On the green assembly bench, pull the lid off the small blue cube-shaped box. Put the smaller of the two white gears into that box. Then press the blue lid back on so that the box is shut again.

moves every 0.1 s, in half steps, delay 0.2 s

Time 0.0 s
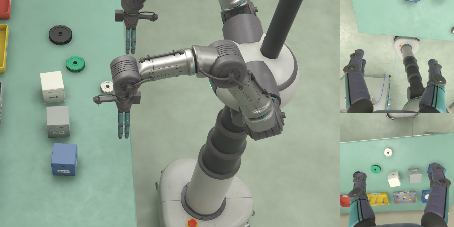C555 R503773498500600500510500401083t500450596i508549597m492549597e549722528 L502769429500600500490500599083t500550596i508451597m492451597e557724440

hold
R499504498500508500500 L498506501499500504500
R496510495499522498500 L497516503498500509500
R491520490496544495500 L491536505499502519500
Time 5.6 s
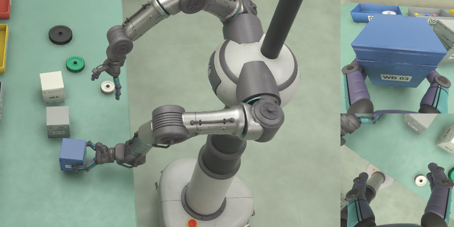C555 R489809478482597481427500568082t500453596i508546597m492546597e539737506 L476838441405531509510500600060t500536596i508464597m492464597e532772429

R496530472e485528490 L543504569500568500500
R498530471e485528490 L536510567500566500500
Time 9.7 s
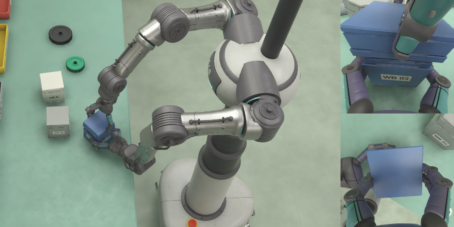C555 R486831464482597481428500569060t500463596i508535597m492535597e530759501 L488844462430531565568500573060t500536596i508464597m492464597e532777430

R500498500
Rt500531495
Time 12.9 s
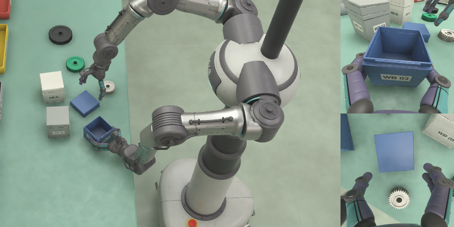C555 R479838500476594476428499569069t500459596i508540597m492540597e524757528 L488844462430531565568500573060t500536596i508464597m492464597e532777430

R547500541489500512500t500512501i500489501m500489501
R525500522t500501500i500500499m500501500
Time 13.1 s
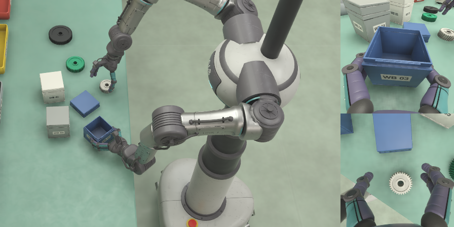C555 R486837509470590469428500570066t500460596i508538597m492538597e526753539 L488844462430531565568500573060t500536596i508464597m492464597e532777430

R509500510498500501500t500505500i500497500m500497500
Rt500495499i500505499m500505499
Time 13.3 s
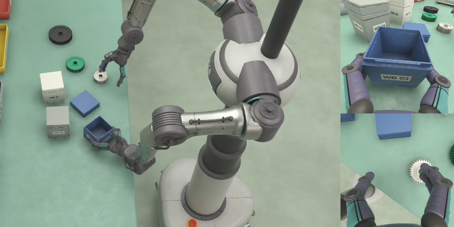C555 R492837513466587465428500570060t500464597i508535597m492535597e528752545 L488844462430531565568500573060t500536596i508464597m492464597e532777430

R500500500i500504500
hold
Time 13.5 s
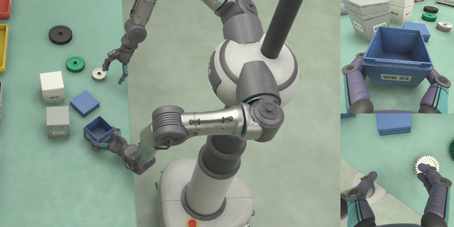C555 R493837514465587464428500570057t500465597i508534597m492534597e529752547 L488844462430531565568500573060t500536596i508464597m492464597e532777430

R482500524
R450500566500498500500
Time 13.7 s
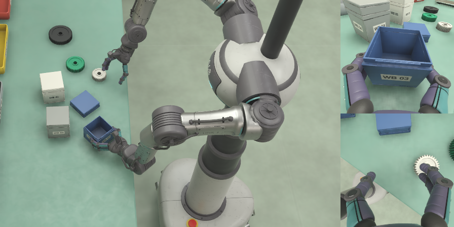C555 R493837514465587464428500570062t500463596i508536597m492536597e529752547 L488844462430531565568500573060t500536596i508464597m492464597e532777430

R447500576
R473500545
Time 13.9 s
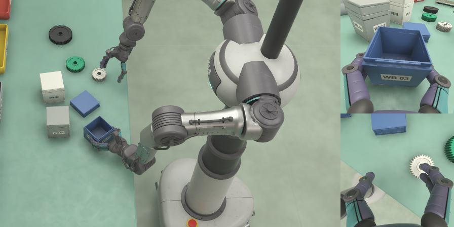C555 R490837518465587464428500570063t500462596i508537597m492537597e529753549 L488844462430531565568500573060t500536596i508464597m492464597e532777430

hold
R499498498
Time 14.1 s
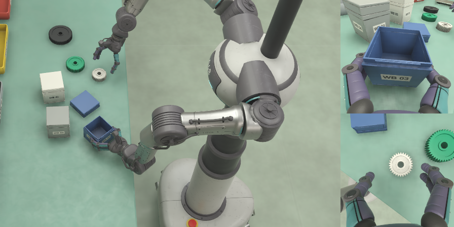C555 R485837526466587464428500569064t500462596i508537597m492537597e531757557 L488844462430531565568500573060t500536596i508464597m492464597e532777430

hold
R497516497
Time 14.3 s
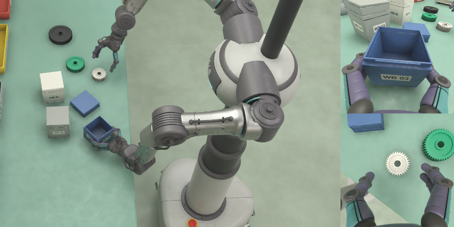C555 R485837526466587464428500569064t500462596i508537597m492537597e532758558 L488844462430531565568500573060t500536596i508465597m492464597e532777430

R494544493
R491554492
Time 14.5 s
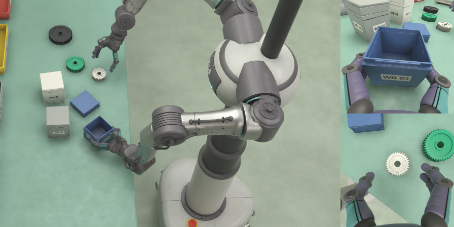C555 R484838526466587464428500569064t500462596i508537597m492537597e532758558 L488844462430531565568500573060t500536596i508464597m492464597e532777430

R492546494
R496530495
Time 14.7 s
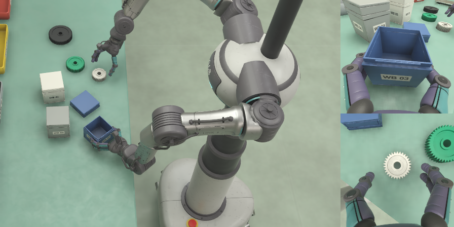C555 R484843525466587464428500569064t500462596i508537597m492537597e530762557 L488844462430531565568500573060t500536596i508464597m492464597e532777430

R499514498
hold
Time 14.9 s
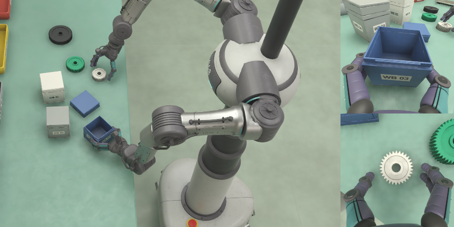C555 R483848525466587464428500569064t500462596i508537597m492537597e529767556 L488844462430531565568500573060t500536596i508464597m492464597e532777430

hold
Rt500505500i500497500m500496500
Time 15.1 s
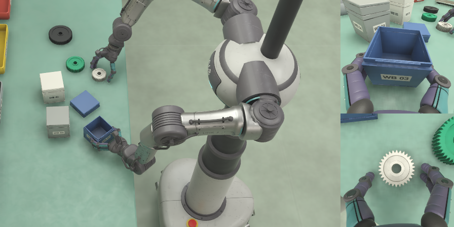C555 R483849525466587464428500569064t500462596i508537597m492537597e529768556 L488844462430531565568500573060t500536596i508464597m492464597e532777430

Rt500508500i500494500m500493500
Rt500511500i500490500m500490500
Rt500509500i500489500m500488500
Ri500490500m500495500
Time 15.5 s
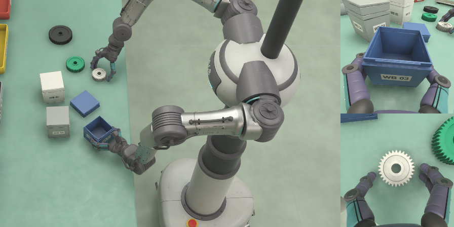C555 R483849525466587464428500569057t500466596i508535597m492534597e529768556 L488844462430531565568500573060t500536596i508464597m492464597e532777430

Rt500504500i500495500m500495500
Rt500501500i500495499m500495500
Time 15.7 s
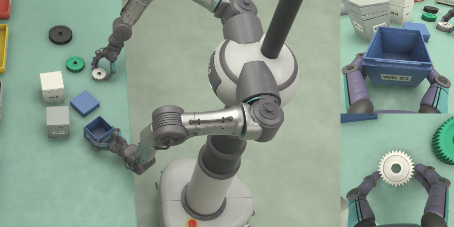C555 R483849525465587464428500569045t500472596i508528597m492528597e529768556 L488844462430531565568500573060t500536596i508464597m492464597e532777430

Rt500517496i500484496m500483497
Rt500531487i500473491m500475492
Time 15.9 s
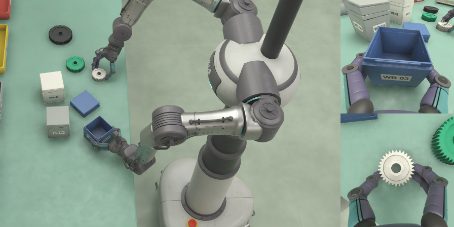C555 R483849525466587464428500569042t500473596i508527597m492525597e529768556 L488844462430531565568500573060t500536596i508464597m492464597e532777430

Rt500535483i500470489m500475490
Rt500531486i500471490m500478492
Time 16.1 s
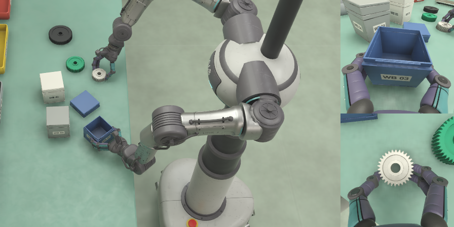C555 R483849525466587464428500569038t500474596i508525596m492521596e529768556 L488844462430531565568500573060t500536596i508464597m492464597e532777430

Rt500523492i500476493m500483495
Rt500519495i500480496m500486497
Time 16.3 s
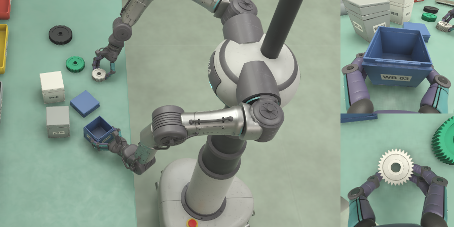C555 R483849525466587464428500569036t500475595i508525596m492520596e529768556 L488844462430531565568500573060t500536596i508464597m492464597e532777430

Rt500517496m500488497
Rt500516497i500481496m500489498
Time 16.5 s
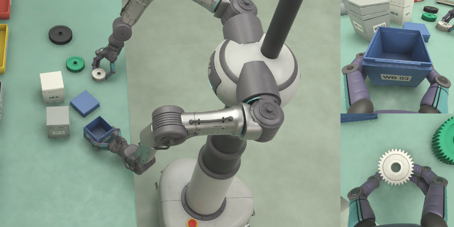C555 R483849525466587464428500569036t500475595i508525596m492520596e529768556 L488844462430531565568500573060t500536596i508464597m492464597e532777430

Rt500516496i500482496
Ri500483496m500490498
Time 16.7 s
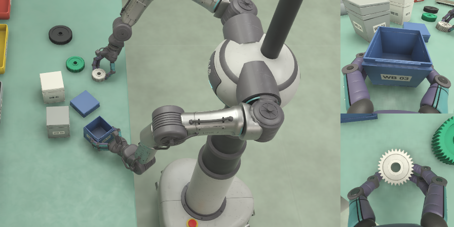C555 R483849525466587464428500569036t500474596i508525597m492520596e529768556 L488844462430531565568500573060t500536596i508464597m492464597e532777430

R503486495m500491498 L500496500
R507462488t500516496 L500488500
